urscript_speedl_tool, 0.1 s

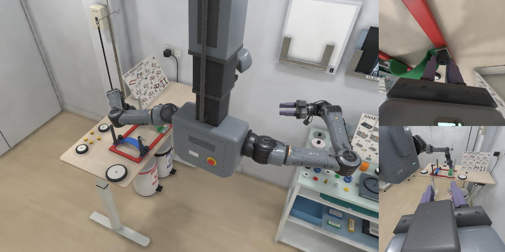R 490 924 1190, -97 14 22, 19 -17 97, 44. L -379 1292 1558, 45 86 24, -47 0 88, 29. Base. Camera 2228, 0 66 75, 100 1 0

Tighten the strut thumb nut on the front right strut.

speedl(in_tool([0.000, 0.000, 0.000, 0.00, 0.00, 0.00]), a=5) # right
rq_move(135) # right
speedl(in_tool([0.001, 0.001, 0.000, 0.62, -0.01, 1.08]), a=5) # left
rq_move(193) # left
set_base([0.000, 0.000, 0.00])
